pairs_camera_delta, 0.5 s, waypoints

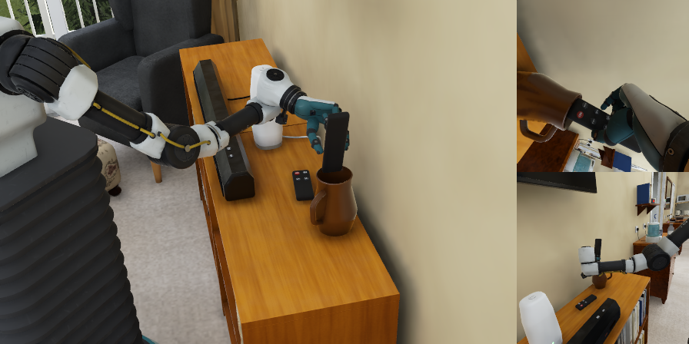R 173 -57 1485, 18 82 -54, 98 -15 10, 30, tips 13 14 125, 15 72 125, 6 45 65, -10 42 58, -21 41 53. Camera 983, -7 -84 -54

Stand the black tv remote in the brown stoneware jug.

position x=+1 y=+21 z=+15 rotation rx=+0.4 ry=-0.3 rz=-0.1 grip=-13 thumb thumb_x=+2 thumb_y=+7 thumb_z=-1 index index_x=+1 index_y=-5 index_z=-1 middle middle_x=+0 middle_y=+0 middle_z=+2 ring ring_x=+0 ring_y=+0 ring_z=+2 little little_x=+1 little_y=-1 little_z=+0
